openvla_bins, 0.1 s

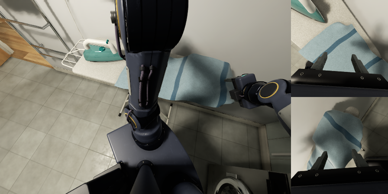R 361 -35 499, 14 -15 98, 38 92 9, 70. L -28 -278 625, 5 22 97, 90 -44 5, 70. Camera 1534, 0 -44 -90

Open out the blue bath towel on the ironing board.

124 126 131 126 130 119 162 137 121 131 125 127 140 161
